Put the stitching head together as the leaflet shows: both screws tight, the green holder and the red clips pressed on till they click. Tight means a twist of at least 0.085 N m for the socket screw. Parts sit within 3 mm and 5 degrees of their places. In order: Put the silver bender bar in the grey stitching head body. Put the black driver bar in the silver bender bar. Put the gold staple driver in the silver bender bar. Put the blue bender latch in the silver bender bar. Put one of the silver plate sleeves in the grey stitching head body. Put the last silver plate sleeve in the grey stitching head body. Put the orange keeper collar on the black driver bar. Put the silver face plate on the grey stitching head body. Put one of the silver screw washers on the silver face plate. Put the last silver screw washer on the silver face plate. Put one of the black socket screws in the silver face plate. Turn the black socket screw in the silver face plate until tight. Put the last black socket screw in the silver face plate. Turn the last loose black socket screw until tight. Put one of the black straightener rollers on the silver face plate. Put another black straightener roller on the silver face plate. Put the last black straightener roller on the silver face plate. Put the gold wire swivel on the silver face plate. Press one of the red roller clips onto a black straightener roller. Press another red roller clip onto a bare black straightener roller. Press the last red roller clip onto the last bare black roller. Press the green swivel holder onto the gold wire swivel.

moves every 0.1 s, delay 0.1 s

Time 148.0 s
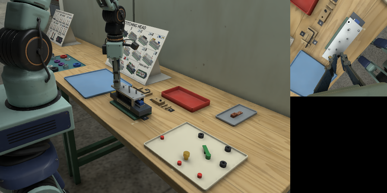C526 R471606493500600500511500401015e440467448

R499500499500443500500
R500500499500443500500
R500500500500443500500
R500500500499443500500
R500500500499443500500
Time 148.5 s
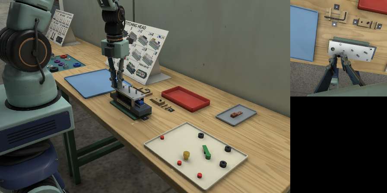C526 R471606494500600500593500464015e447467444

R500500500500442501500
R500500500500442501500
R501500500500443500500
R500500499500443500500
R500500499500443500500
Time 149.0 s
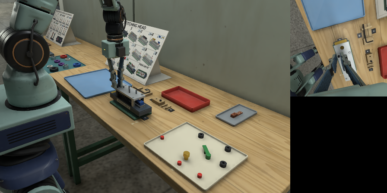C526 R470606494500600500574500567015e454468440

R500500500500443500500
R500500500500443500500
R501500500500443500500
R501500500500455501485
R500501501500479501500
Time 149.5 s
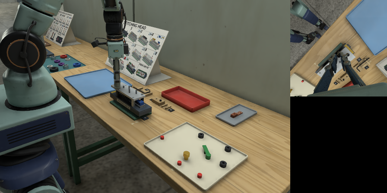C526 R470606494500600500477500597015e462470435

hold
R500500499
hold
hold
R500500499500514500500
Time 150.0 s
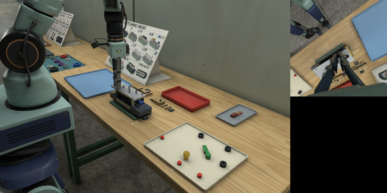C526 R470606494500600500467500594008e464471434

R500500499500537500500
R499500499500552500500
R499500499499557500500
R499500499499558500500
R499500499499559500500
